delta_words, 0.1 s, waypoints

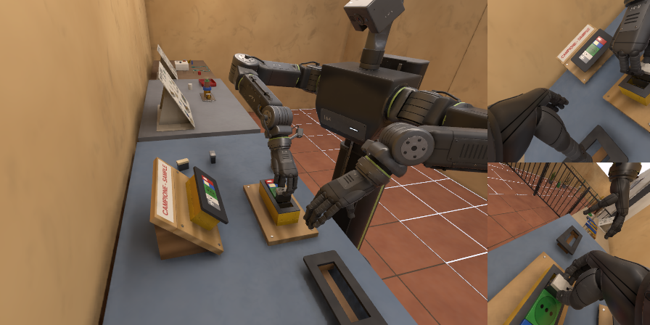R 136 430 582, -3 100 1, 27 2 -96, 16, tips 14 24 105, 19 53 105, 5 52 104, -8 36 47, -18 35 43. L 199 368 407, 0 100 0, 99 0 16, 81, tips 13 10 103, 18 -89 104, 3 -90 105, -11 -90 102, -24 -88 86. Base. Camera 539, 2 51 86, 100 -4 0

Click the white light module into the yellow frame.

R down 5 near 1 tipaway 0 close 14t501520493i499492497m499489495r500500500l501499500 L right 0 tipaway 0 B500500500
